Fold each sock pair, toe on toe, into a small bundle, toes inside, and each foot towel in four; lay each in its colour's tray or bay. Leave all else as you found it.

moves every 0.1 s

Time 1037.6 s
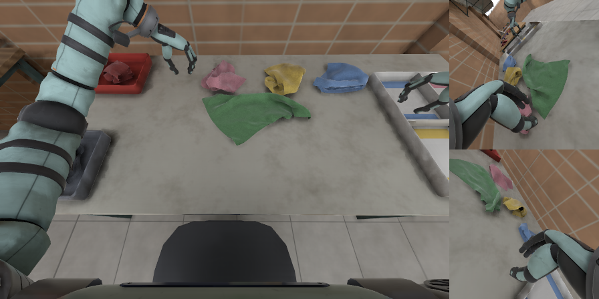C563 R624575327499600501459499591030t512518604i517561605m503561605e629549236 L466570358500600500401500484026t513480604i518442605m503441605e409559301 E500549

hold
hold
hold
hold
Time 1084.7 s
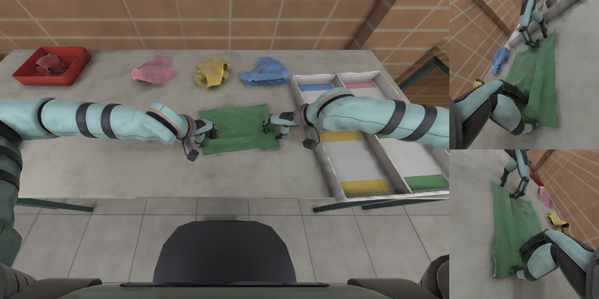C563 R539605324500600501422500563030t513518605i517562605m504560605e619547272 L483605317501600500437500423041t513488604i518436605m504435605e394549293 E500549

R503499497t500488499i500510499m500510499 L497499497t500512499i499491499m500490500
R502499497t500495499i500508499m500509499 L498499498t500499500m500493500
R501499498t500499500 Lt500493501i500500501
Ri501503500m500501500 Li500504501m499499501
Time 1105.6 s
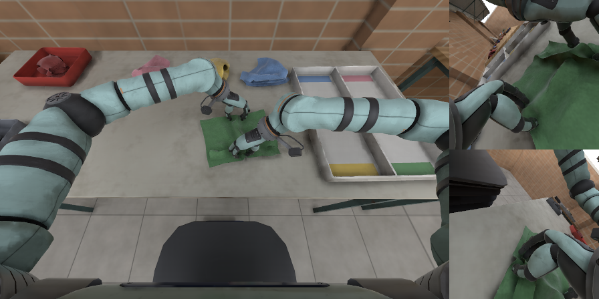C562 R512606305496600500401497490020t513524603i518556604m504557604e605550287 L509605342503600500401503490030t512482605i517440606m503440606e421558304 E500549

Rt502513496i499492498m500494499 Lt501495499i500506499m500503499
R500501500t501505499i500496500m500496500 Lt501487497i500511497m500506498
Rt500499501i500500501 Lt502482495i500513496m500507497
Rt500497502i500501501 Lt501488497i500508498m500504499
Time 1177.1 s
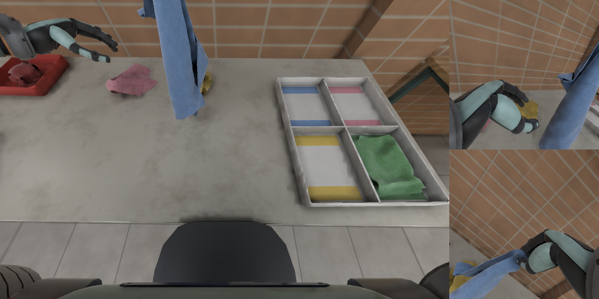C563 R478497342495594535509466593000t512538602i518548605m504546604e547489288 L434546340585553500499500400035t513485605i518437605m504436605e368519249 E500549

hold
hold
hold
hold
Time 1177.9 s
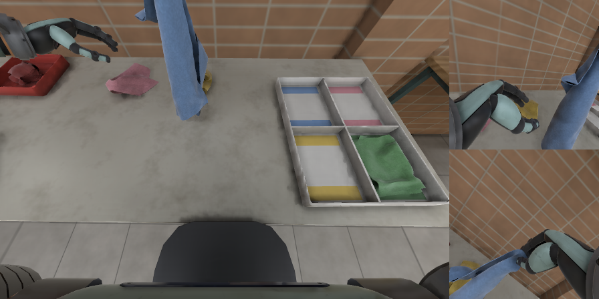C563 R478497342495594535509466593000t512538602i518548605m504546604e547489288 L434546340585553500500500400035t513485605i518437605m504436605e368519249 E500549

hold
hold
hold
hold
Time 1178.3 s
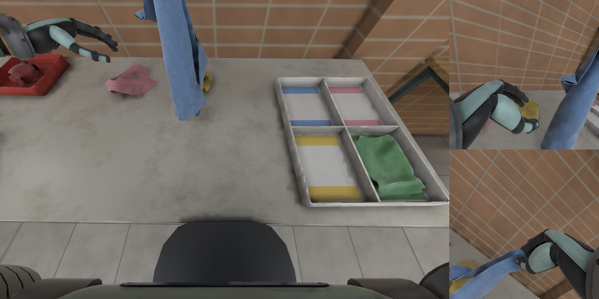C563 R478497342495594535509466593000t512538602i518548605m504546604e547489288 L434546340585553500500500400035t513485605i518437605m504436605e368519249 E500549

hold
hold
hold
hold
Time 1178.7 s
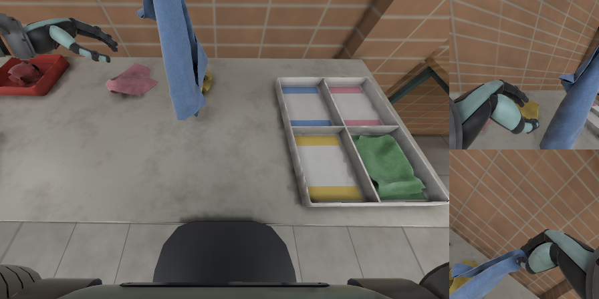C563 R478497342495594535509466593000t512538602i518548605m504546604e547489288 L434546340585553500500500400035t513485605i518437605m504436605e368519249 E500549

hold
hold
hold
hold
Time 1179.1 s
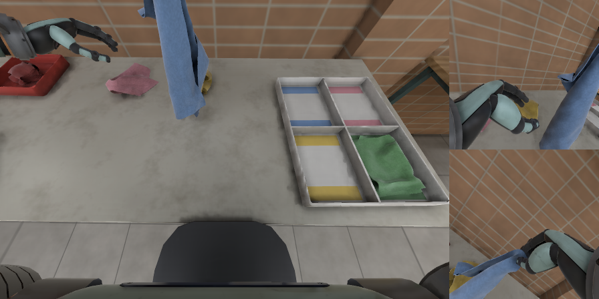C563 R478497342495594535509466593000t512538602i518548605m504546604e547489288 L434546340585553500500500400035t513485605i518437605m504436605e368519249 E500549

hold
hold
hold
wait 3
L506494499507500499500t500501500i500498500m500499500
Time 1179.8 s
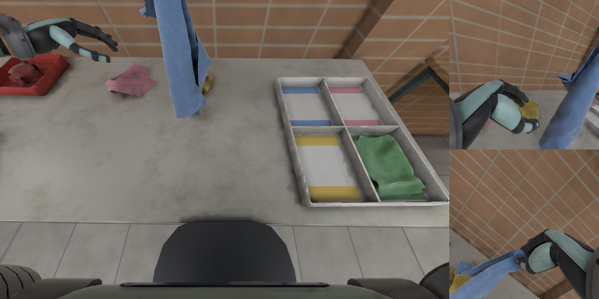C563 R478497342495594535509466593000t512538602i518548605m504546604e547489288 L434546340585553500500500400035t513485605i518437605m504436605e368519249 E500549

L511490500513499498500t500502500i500497500m500498500
L513490500515498497500
L512491500514499498500i500499500m500499500
L512491500514499498500t500502500i500498500m500498500
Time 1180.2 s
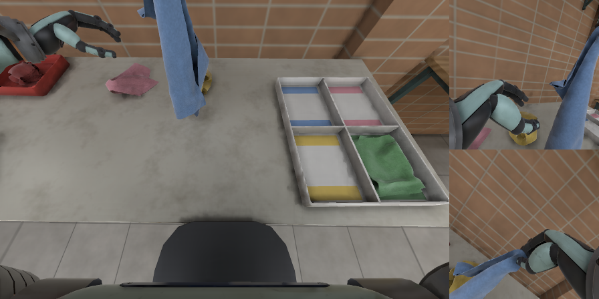C563 R478496342495594535509466593000t512538602i518548605m504546604e547489288 L439542341587549512502521402039t512486605i518434605m504435605e368520248 E500549

L513490500515498497500t500501500i500499500m500499500
L512490500516498497500t500503500i500498500m500497500
L512489501516498497500t500501500i500499500m500499500
L512489502516498496500t500503500i500497500m500497500
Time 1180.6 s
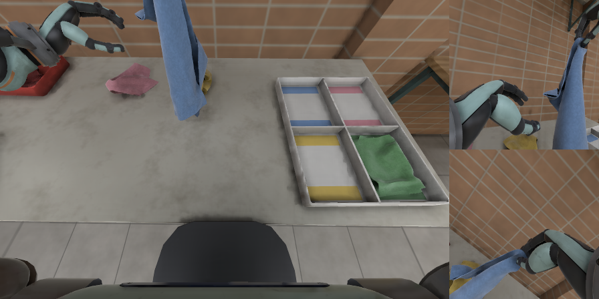C563 R478497342495594535509466593000t512538602i518548605m504546604e547489288 L444538342588541525506543410043t512488605i518433605m504432605e366530250 E500549

L512489502516499496500t500501500i500499500m500499500
L512490501516499497500t500504500i500497500m500497500
L512491501516498497500t500501500i500499500m500499500e504535513
L512490501516498497500t500504500i500497500m500497500
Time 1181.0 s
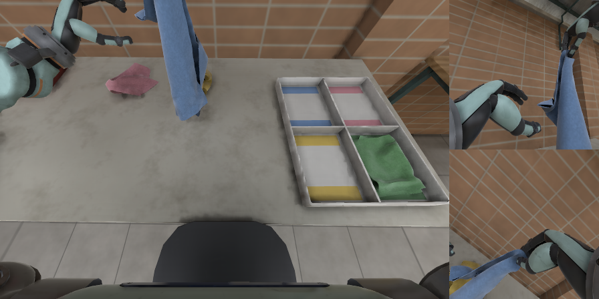C563 R478496342495594535509466593000t512538602i518548605m504546604e547489288 L448534344589529536511563423048t512491605i518430605m503430605e366546254 E500549

L513489501516499497500
L509493501511499498500
L504496500
hold
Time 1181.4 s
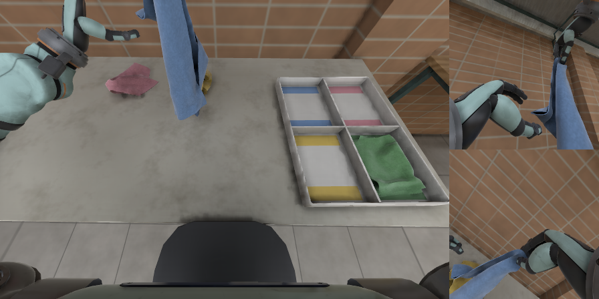C563 R478496342495594535509466593000t512538602i518548605m504546604e547489288 L452531345589520541514574434052t512493605i518428605m503428605e369556258 E500549

hold
hold
hold
hold
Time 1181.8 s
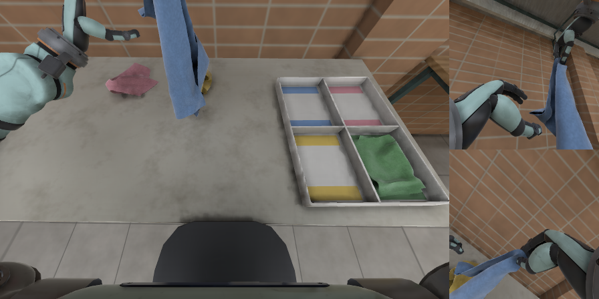C563 R478496342495594535509466593000t512538602i518548605m504546604e547489288 L452531345589520541514574434052t512493605i518428605m503428605e369556259 E500549

hold
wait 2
L508499500
L514499501
L515499501
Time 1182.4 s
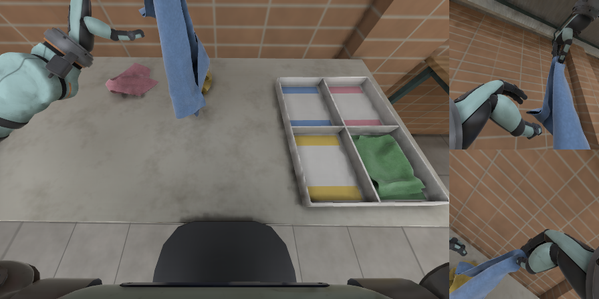C563 R478496342495594535509466593000t512538602i518548605m504546604e547489288 L455532345589520541514574434052t512493605i518428605m503428605e370554261 E500549

L514500501
L514501501
L513502501
L509501501
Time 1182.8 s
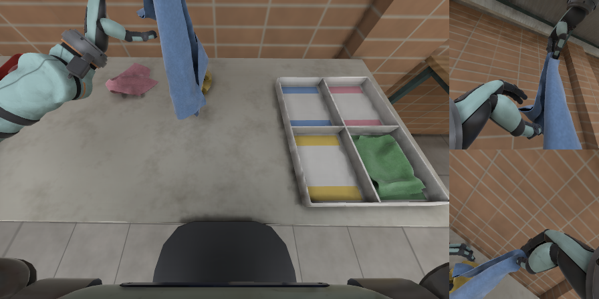C563 R478496342495594535509466593000t512538602i518548605m504546604e547489288 L460533346589520541514574434052t512493605i518428605m503428605e371553265 E500549

hold
hold
Lt501497500i500503500m500503500
L501498498t501496500m500501500
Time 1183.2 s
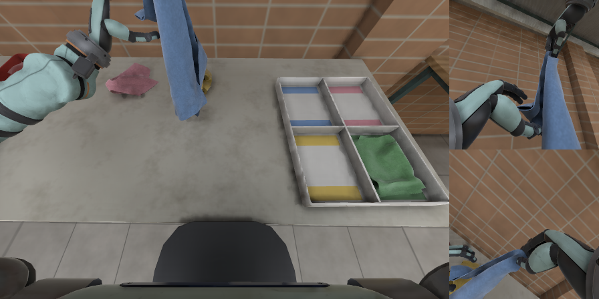C563 R478496342495594535509466593000t512538602i518548605m504546604e547489288 L461533347589520541514574434052t512493605i518428605m503428605e372552266 E500549

Lt500498500i500502500m500502500
Lt500497500i500502500
Li500503500m500503500
Li500502500m500501500
Lt500497500i500502500m500501500
Lt500499500
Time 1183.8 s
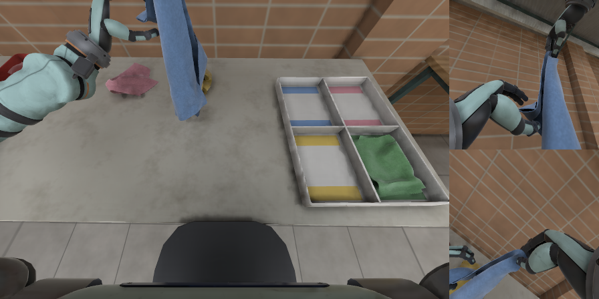C563 R478496342495594535509466593000t512538602i518548605m504546604e547489288 L461533347589520541514574434044t513489605i518433605m503432605e372552266 E500549

Lt500497500i500502500m500501500
Lt500499500i500502500m500502500
Lt500501500i500501500
Lt500497500i500502500
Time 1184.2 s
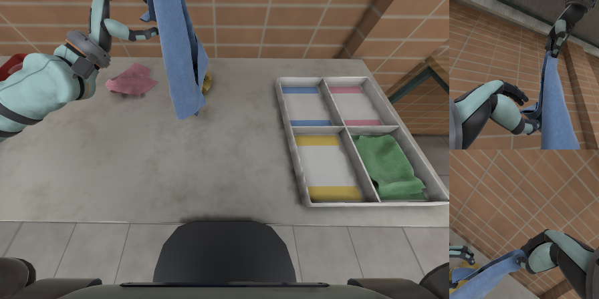C563 R478496342495594535509466593000t512538602i518548605m504546604e547489288 L461533347589520541514574434040t513487605i518435605m504433605e372552266 E500549

Lt500498500m500502500
Lm500501500
Lt500497500i500503500m500502500
Lt500499500i500501500m500501500
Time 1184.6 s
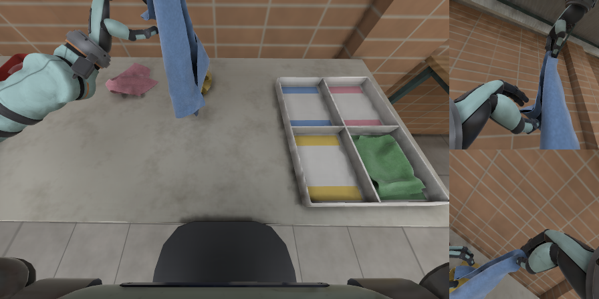C563 R478496342495594535509466593000t512538602i518548605m504546604e547489288 L461533347589520541514574434035t513484605i518438605m504435605e372552266 E500549

Lt500497500i500502500m500501500
Li500502500m500502500
Lt500499500i500501500m500501500
Lt500497500i500502500m500501500
Lt500496500i500503500m500504500
Lm500505500
Li500502500m500505500
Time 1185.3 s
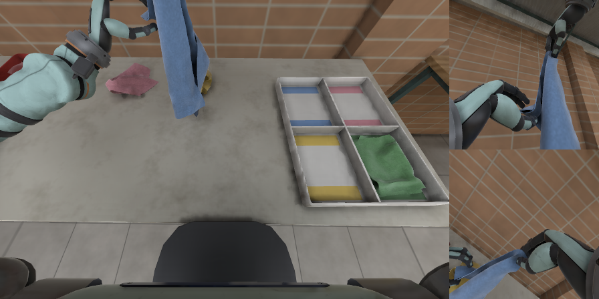C563 R478496342495594535509466593000t512538602i518548605m504546604e547489288 L461533347589520541514574434026t513479605i518442605m504440605e372552266 E500549

Lt500497500i500502500m500501500
Lt500496499i500503500
Lt500497500i500503500m500504500
Lt500497500m500502500
Lt499500500
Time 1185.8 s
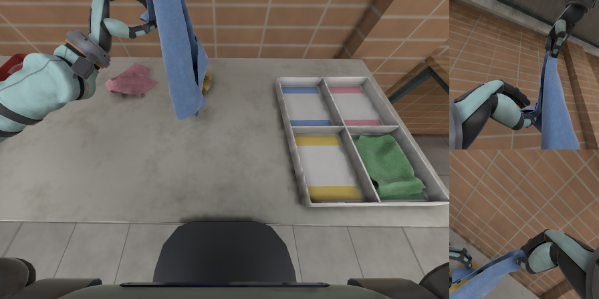C563 R478496342495594535509466593000t512538602i518548605m504546604e547489288 L461533347589520541514574434019t513476604i518445605m504443605e372552266 E500549

Lt499497500i500503500m500505500
Li500503500
Lt500496500i500505500m500505500
Li500503500
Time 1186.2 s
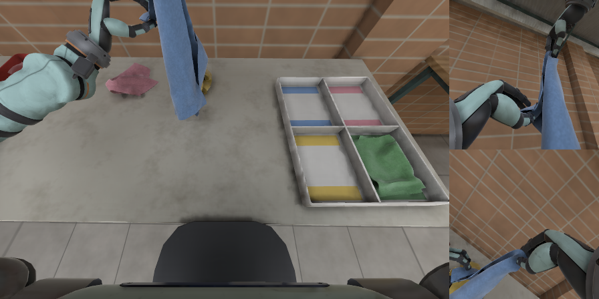C563 R478496342495594535509466593000t512538602i518548605m504546604e547489288 L461533347589520541514574434013t512473604i518448605m504447605e372552266 E500549

Lt500497499i500502499
Lt500497499i500502499m500501499
hold
Lm500501500
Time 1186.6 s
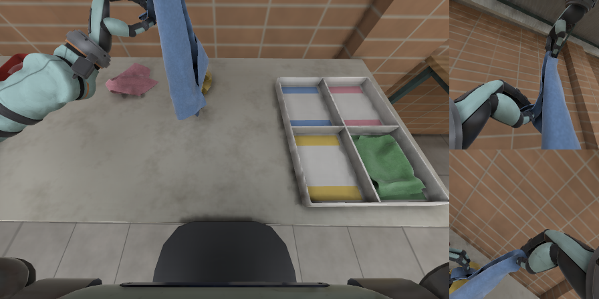C563 R478496342495594535509466593000t512538602i518548605m504546604e547489288 L461533347589520541514574434007t513470604i518451605m504449604e372552266 E500549

hold
hold
hold
hold
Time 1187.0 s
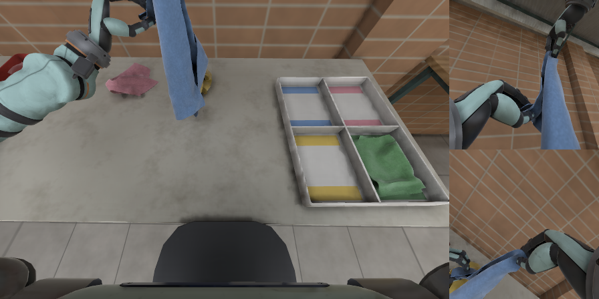C563 R478496342495594535509466593000t512538602i518548605m504546604e547489288 L461533347589520541514574434006t513469603i518452604m504450605e372552266 E500549

hold
L501499499496499500500
L500501500491498501500
L499502500489497502500
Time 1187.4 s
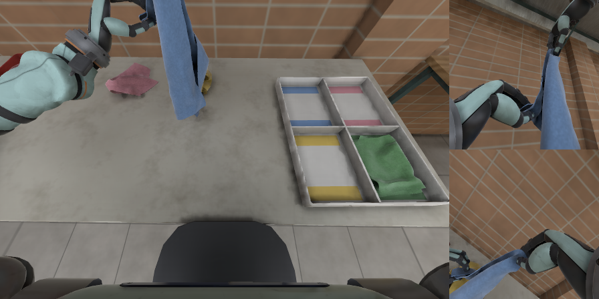C563 R478496342495594535509466593000t512538602i518548605m504546604e547489288 L461534347588523541515569430006t513469603i518452604m504450605e371546265 E500549

L499502499488497501500
L499502500488497501500
L499501500488497502500e502469499
L499501500488497502500e503467499
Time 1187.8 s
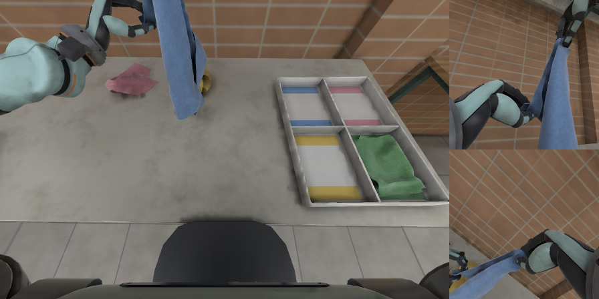C563 R478496342495594535509466593000t512538602i518548605m504546604e547489288 L460535347586532540517556419006t513469603i518452604m504450605e371533264 E500549

Re500500500 L499502500489497502500e505466499
L500502500489497502500
L500503500488497502500
L499502501488497502500
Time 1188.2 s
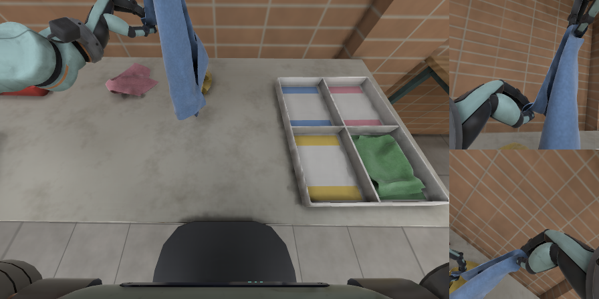C563 R478497342495594535509466593000t512538602i518548605m504546604e547489288 L460537348584539538520543412006t513469603i518452604m504450605e374517263 E500549

L498501501489497502500
L498499500493498502500
hold
hold
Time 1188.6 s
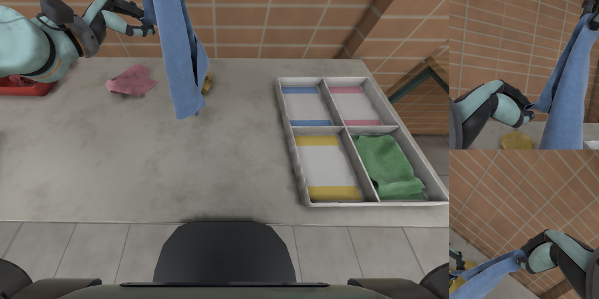C563 R478497342495594535509466593000t512538602i518548605m504546604e547489288 L458538348582545535522532408006t513469603i518452604m504450605e378506262 E500549

hold
hold
hold
L502498498
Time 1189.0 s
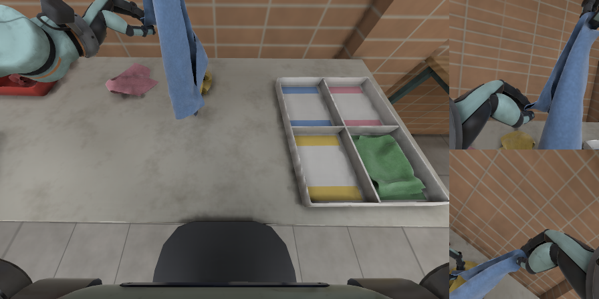C563 R478497342495594535509466593000t512538602i518548605m504546604e547489288 L458539348582546535522532408006t513469603i518452604m504450605e378506262 E500549

hold
hold
hold
hold
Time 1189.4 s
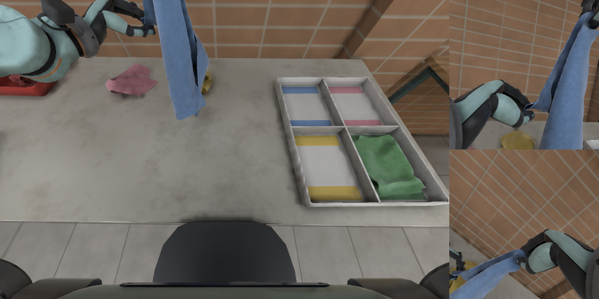C563 R478497342495594535509466593000t512538602i518548605m504546604e547489288 L458539348582546535522532408006t513469603i518452604m504450605e378506262 E500549

hold
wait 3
L501498498
L501497497t500501501i500499501m500499500
L501497497t500508501i500492501m500493500
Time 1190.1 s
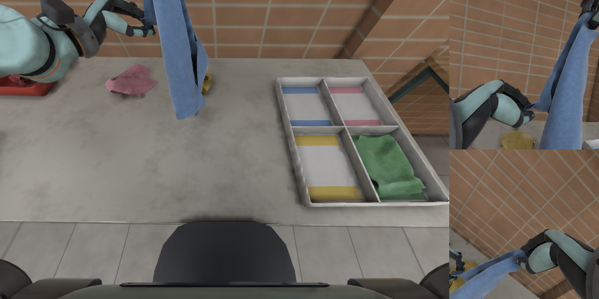C563 R478497342495594535509466593000t512538602i518548605m504546604e547489288 L458538348582546535522532408006t513469604i518451605m504450605e378505262 E500549

L502497497t500517501i500484501m500487500
L504493496499501499500t500518500i500483500m500484500
L507488496498503499500t500513500
L509487497497504500500
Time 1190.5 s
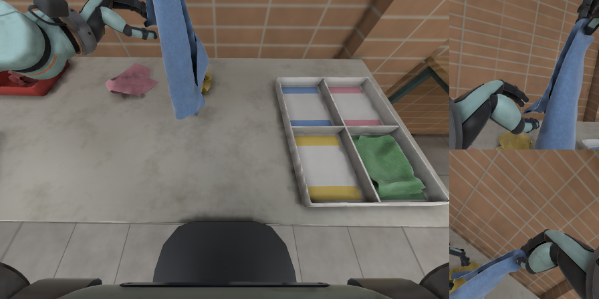C563 R478497342495594535509466593000t512538602i518548605m504546604e547488288 L460536347583545533520530407040t513486604i518434605m504434605e379503261 E500549

L510486497497504500500
L509486496497503499500
L509486496498503499500
L508486496498504499500
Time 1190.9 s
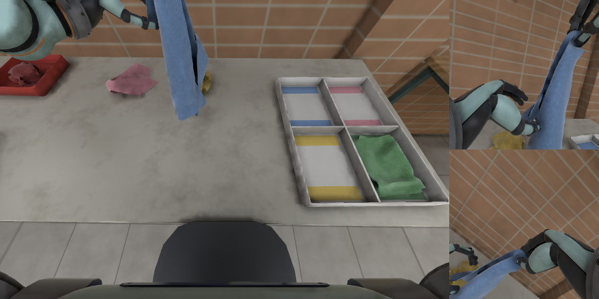C563 R478497342495594535509466593000t512538602i518548605m504546604e547489288 L463531346585546526515526405044t513489605i518433605m504432605e382497260 E500549

L507488495497504499500
L505492496
hold
hold
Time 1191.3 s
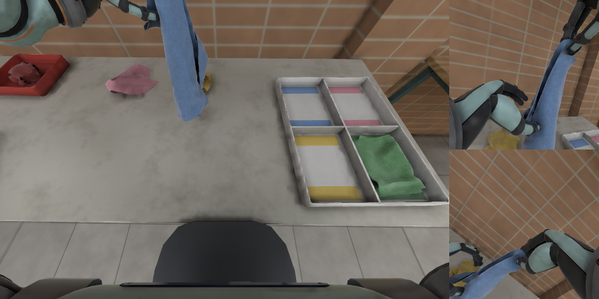C563 R478497342495594535509466593000t512538602i518548605m504546604e547489288 L465528345586546522512523404044t513489605i518433605m504432605e383495260 E500549

Lt500497500i500503500m500503500
Lt500496500i500502500m500501500
Lt500493500i500504500m500502500
Lt500498500i500501500
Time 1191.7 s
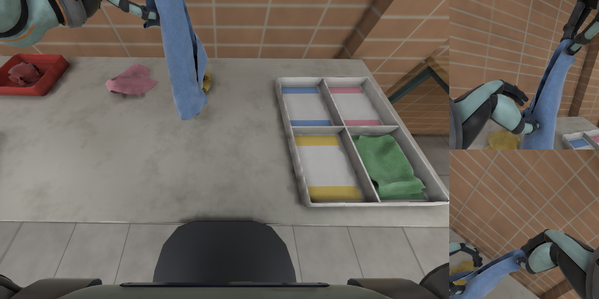C563 R478497342495594535509466593000t512538602i518548605m504546604e547489288 L465528345586546522512523404040t513487605i518434605m504434605e383495260 E500549

Lt500496500i500503500m500502500
Lt500499500m500504500
Lt500496500i500503500m500501500
Lt500501500i500501500m500501500
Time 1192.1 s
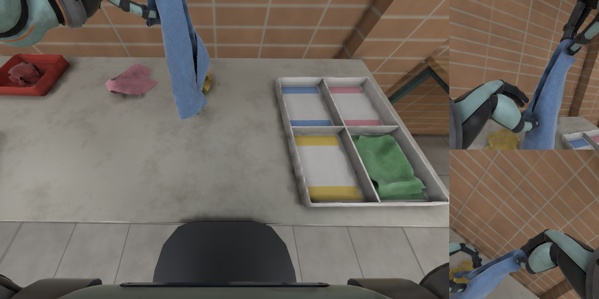C563 R478497342495594535509466593000t512538602i518548605m504546604e547489288 L465528345586546522512523404033t513483605i518438605m504437605e383495260 E500549

Lt500497500i500502500m500501500
Lt500495499i500503500m500502500
Lt500498500i500502500m500504500
Lt500497500i500503500m500501500
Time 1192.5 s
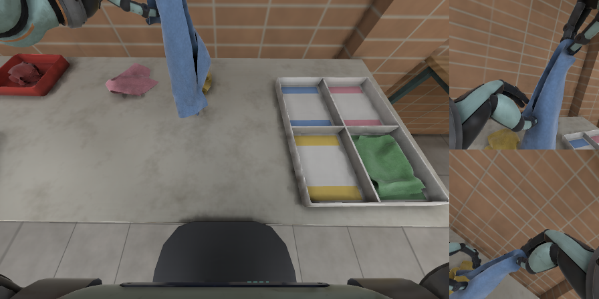C563 R478497342495594535509466593000t512538602i518548605m504546604e547489288 L465528345586546522512523404027t513479604i518440605m504439605e383495260 E500549

Lt500499500m500501500
Lt500499500i500501500
Lt500496499i500503499m500502500
Lt500499500i500501500
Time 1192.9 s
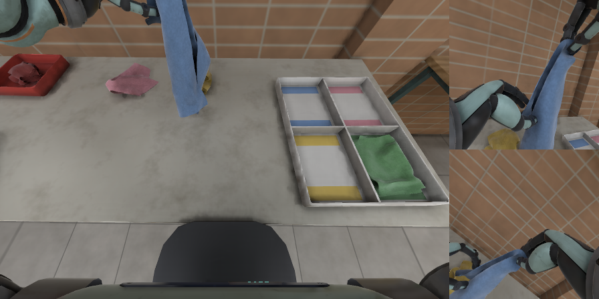C563 R478497342495594535509466593000t512538602i518548605m504546604e547489288 L465528345586546522512523404025t513478604i518442605m504439605e383495260 E500549

Lm499500500
Lt500496500i500502500m500501500
Lt500498500i500503500m500505500
Lm500505500
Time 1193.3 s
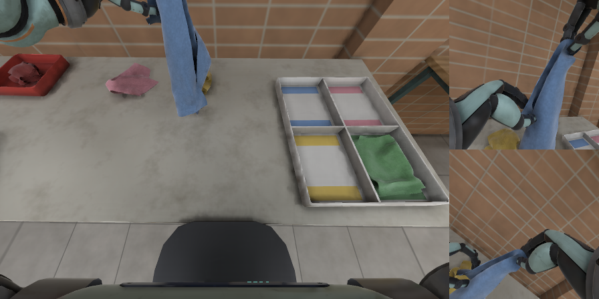C563 R478497342495594535509466593000t512538602i518548605m504546604e547489288 L465528345586546522512523404019t513475604i518445605m503442605e383495260 E500549

Lt500501500i500499500m500499500
Lt500496499i500502499m500500499
Lt500499500i500502500m500502500
Lt500498500i500503500m500504500
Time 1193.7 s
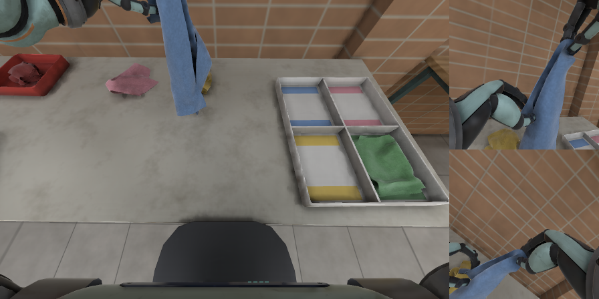C563 R478497342495594535509466593000t512538602i518548605m504546604e547489288 L465528345586546522512523404015t513473604i518447605m503444605e383495260 E500549

Li500502501m500504501
Li500499500m500499500
Lt500496499i500502499m500501499
Lt500501500i500501500m500501500
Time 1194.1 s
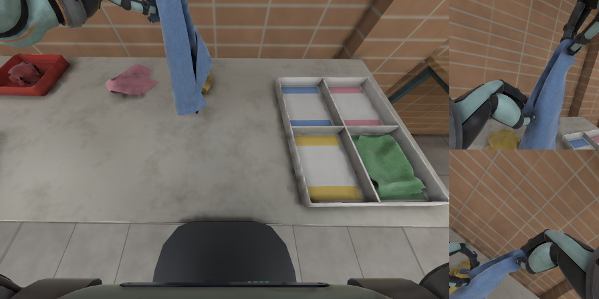C563 R478497342495594535509466593000t512538602i518548605m504546604e547489288 L465528345586546522512523404013t513472604i518448605m503446605e383495260 E500549

Lt500497500i500504500m500503500
Lt500498500
Lt500497499i500503499
Lt500497499i500502499m500502499
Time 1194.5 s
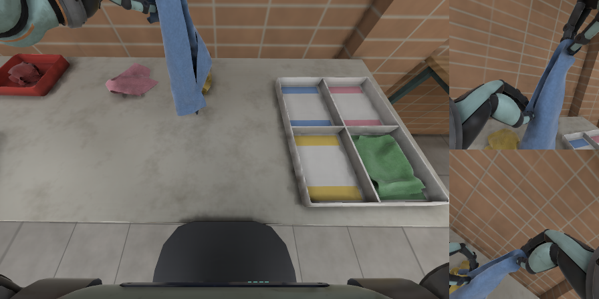C563 R478497342495594535509466593000t512538602i518548605m504546604e547489288 L465528345586546522512523404007t513470604i518452605m503449605e383495260 E500549

Lm500502500
Li500501500
hold
hold
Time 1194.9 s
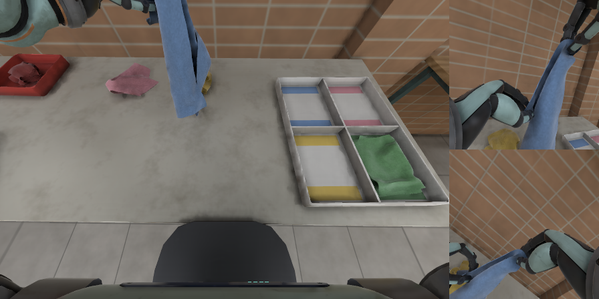C563 R478497342495594535509466593000t512538602i518548605m504546604e547489288 L465528345586546522512523404003t513468603i518453604m503451605e383495260 E500549

Li500501500
Lt500499500
hold
Lm500501500
hold
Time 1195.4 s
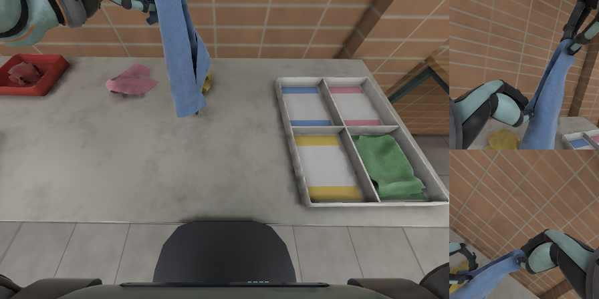C563 R478497342495594535509466593000t512538602i518548605m504546604e547489288 L465528345586546522512523404002t513467603i518454604m503451605e383495260 E500549

Lt500499500i500501500
hold
hold
Lm500501500
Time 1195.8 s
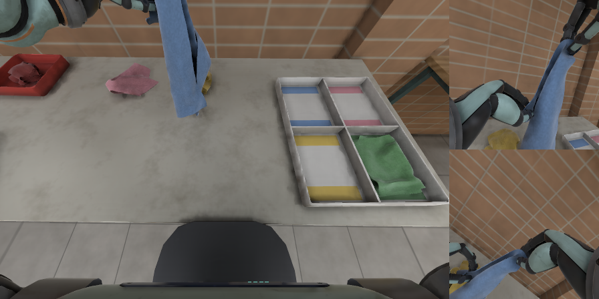C563 R478497342495594535509466593000t512538602i518548605m504546604e547489288 L465528345586546522512523404002t513467603i518454604m503452605e383495260 E500549

Li500501500
hold
Lt500498500
Li500502500
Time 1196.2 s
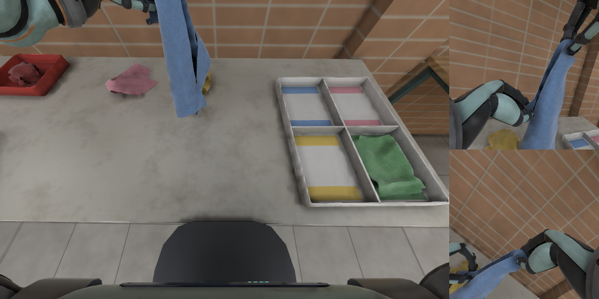C563 R478497342495594535509466593000t512538602i518548605m504546604e547489288 L465528345586546522512523404001t513467603i518454605m503452605e383495260 E500549

Lm500501500
L501499499
L500501499t500497499i500503499m500502499
L500503499
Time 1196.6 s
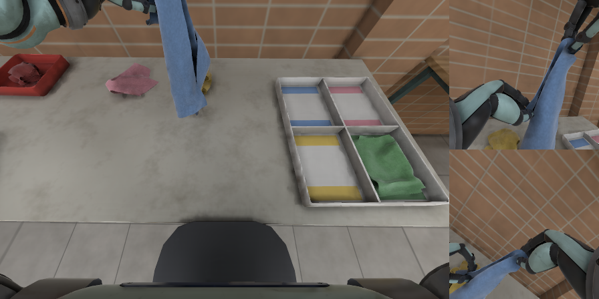C563 R478497342495594535509466593000t512538602i518548605m504546604e547489288 L465528345586546522512523404001t513467604i518455605m503453605e383495260 E500549

L500503498i500502499
L499503499t500498499m500501500e500503503
L499504499e500503503
L499505499t500497499e499505504
